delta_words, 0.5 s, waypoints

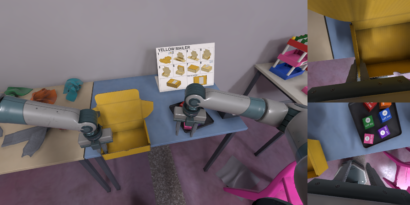R 151 637 392, 0 100 -1, 99 0 -14, 58. L -240 695 318, 0 100 -1, 98 0 22, 9. Base. Camera 1514, 0 73 69, 100 0 0

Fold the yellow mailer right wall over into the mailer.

R down 1 away 2 tipaway 0 L down 1 away 2 tipaway 0 close 9 B565458500
